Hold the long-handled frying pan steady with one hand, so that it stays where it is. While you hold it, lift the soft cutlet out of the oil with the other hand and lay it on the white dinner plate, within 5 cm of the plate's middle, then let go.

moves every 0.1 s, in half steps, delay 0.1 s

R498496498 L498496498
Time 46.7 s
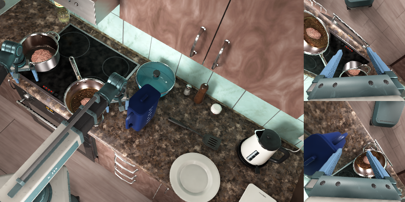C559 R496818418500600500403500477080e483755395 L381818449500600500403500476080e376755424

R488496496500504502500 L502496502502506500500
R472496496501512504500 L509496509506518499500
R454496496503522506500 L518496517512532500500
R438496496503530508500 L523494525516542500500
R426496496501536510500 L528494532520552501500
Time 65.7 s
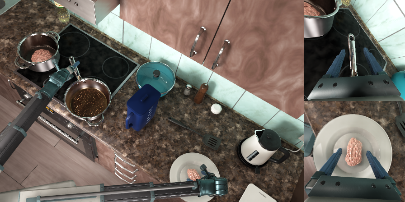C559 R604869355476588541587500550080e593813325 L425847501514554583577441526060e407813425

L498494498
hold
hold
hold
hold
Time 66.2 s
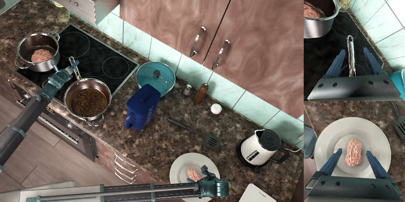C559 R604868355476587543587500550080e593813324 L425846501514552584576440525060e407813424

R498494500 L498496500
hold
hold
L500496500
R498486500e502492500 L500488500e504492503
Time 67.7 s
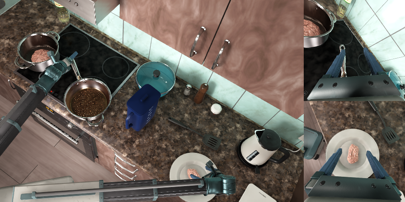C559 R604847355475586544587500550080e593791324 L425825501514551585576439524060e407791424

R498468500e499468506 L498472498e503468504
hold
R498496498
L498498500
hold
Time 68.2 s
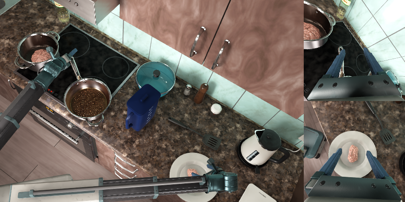C559 R604842355476587543587500550080e593787325 L426820501514552584576440525060e407787425

hold
hold
hold
hold
hold
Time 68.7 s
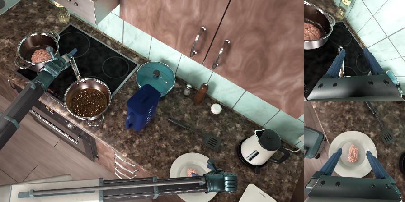C559 R604842355476587543587500550080e593787325 L425820501514552584576440525060e407787425

hold
hold
hold
hold
hold
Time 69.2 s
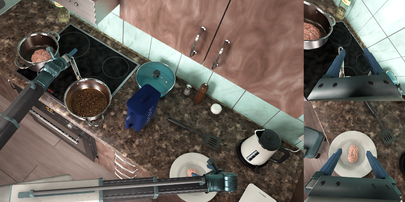C559 R604842355476587543587500550080e593787325 L425820501514552584576440525060e407787425

hold
hold
hold
hold
hold
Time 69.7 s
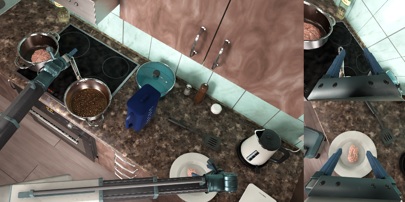C559 R604842355476587543587500550080e593787325 L425820501514552584576440525060e407787425

done
